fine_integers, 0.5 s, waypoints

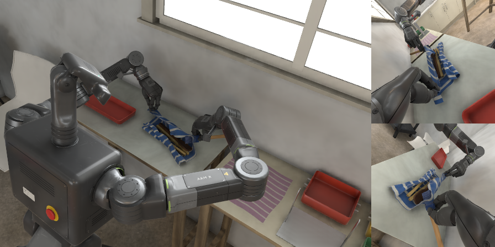R 577 -136 847, 25 0 -97, 4 100 2, 0, tips 26 56 119, 22 77 128, 7 64 127, -10 42 56, -22 42 51. L 608 162 839, 0 -8 -100, 10 99 -8, 0, tips 13 -45 124, 25 -51 126, 7 -55 127, -10 -43 56, -22 -42 51. Base. Camera -319 -608 1757, 65 41 -64, 58 -81 7
57670,-13553,84738,595,28889,145,2,2626,5585,11896,2214,7745,12796,686,6428,12700,-973,4250,5603,-2176,4200,5092,60819,16195,83925,-1652,-31339,1249,0,1330,-4487,12394,2472,-5107,12599,720,-5477,12728,-970,-4250,5601,-2182,-4188,5090,0,0,0

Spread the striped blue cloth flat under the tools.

57722,-12871,84648,-760,28942,-241,0,2191,7610,10512,2212,5384,12390,644,5729,12460,-980,4264,5569,-2118,4120,5086,60979,16577,83817,-1558,-31353,1063,0,2044,-8318,10067,1677,-2811,11435,350,-3019,11218,-986,-4226,5591,-2153,-4188,5080,-4,-7,0
